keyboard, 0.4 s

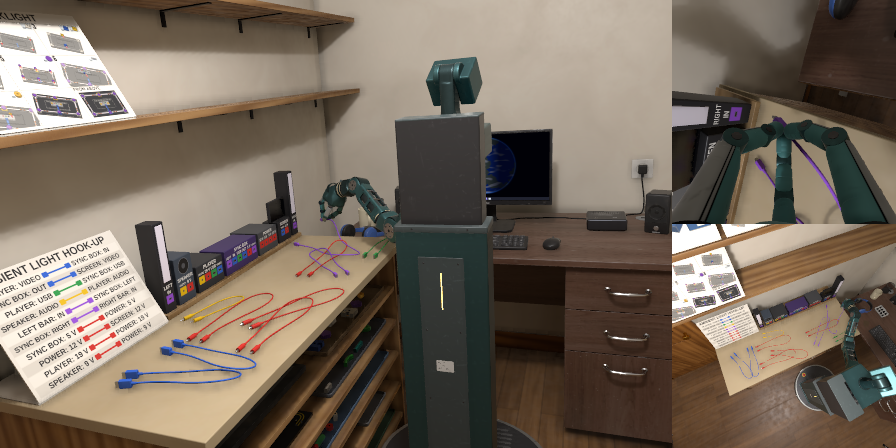R -90 521 2174, -43 79 44, 59 61 -52, 2, tips 0 -10 152, 8 5 149, -7 4 149. Base. Camera 1426, -2 25 97, 100 9 0

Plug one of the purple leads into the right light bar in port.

> a29 r14 s4 i18 q14 l5 x2
